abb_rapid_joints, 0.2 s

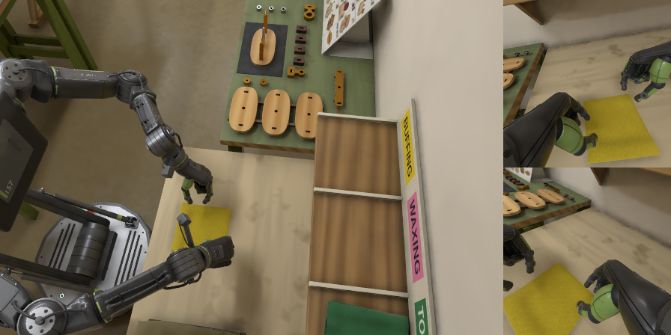R joints 81 27 -91 64 99 -49 20, 607 -67 67, -29 32 -90, 91 37 -16, 16, tips 15 25 124, 16 68 125, 6 43 74, -10 40 66, -21 39 59. L joints 54 30 -58 101 42 -77 80, 538 54 75, -7 -45 -89, -96 -22 18, 16, tips 15 -25 124, 15 -68 126, 6 -43 74, -10 -40 66, -21 -39 59. Torso joints 388. Base. Camera 760 -387 1145, -6 47 -88, 99 12 -1
T_ROB_R: MoveAbsJ [81.0,26.6,-91.3,64.0,98.9,-48.7,19.5], vmax, fine, tool0;
T_ROB_R: g_MoveTo 15.8;
T_ROB_R: Set_thumb [15.0,25.1,124.1];
T_ROB_R: Set_index [15.5,68.5,124.9];
T_ROB_R: Set_middle [6.4,43.3,73.9];
T_ROB_R: Set_ring [-9.9,40.1,66.2];
T_ROB_R: Set_little [-21.1,38.9,59.4];
T_ROB_L: MoveAbsJ [54.4,30.0,-57.5,100.7,42.0,-76.9,80.4], vmax, fine, tool0;
T_ROB_L: g_MoveTo 15.6;
T_ROB_L: Set_thumb [15.1,-25.2,124.2];
T_ROB_L: Set_index [15.3,-68.1,125.7];
T_ROB_L: Set_middle [6.3,-43.3,73.9];
T_ROB_L: Set_ring [-10.1,-40.3,65.9];
T_ROB_L: Set_little [-21.2,-39.3,59.2];
Set_torso [387.9];
Set_base [0.0,0.0,0.0];

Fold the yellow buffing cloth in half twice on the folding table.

T_ROB_R: MoveAbsJ [78.9,23.3,-88.1,57.8,103.8,-53.9,6.2], vmax, fine, tool0;
T_ROB_R: Set_thumb [15.4,24.6,123.5];
T_ROB_R: Set_index [15.4,68.2,124.9];
T_ROB_R: Set_middle [6.4,43.4,74.1];
T_ROB_R: Set_ring [-9.9,40.1,66.3];
T_ROB_R: Set_little [-20.8,38.9,58.6];
T_ROB_L: MoveAbsJ [52.2,29.7,-57.6,105.7,39.2,-81.8,88.2], vmax, fine, tool0;
T_ROB_L: g_MoveTo 15.8;
T_ROB_L: Set_thumb [15.1,-24.8,124.3];
T_ROB_L: Set_index [15.1,-67.7,125.7];
T_ROB_L: Set_middle [6.3,-43.4,74.2];
T_ROB_L: Set_ring [-10.1,-40.2,65.6];
T_ROB_L: Set_little [-21.1,-39.3,59.3];
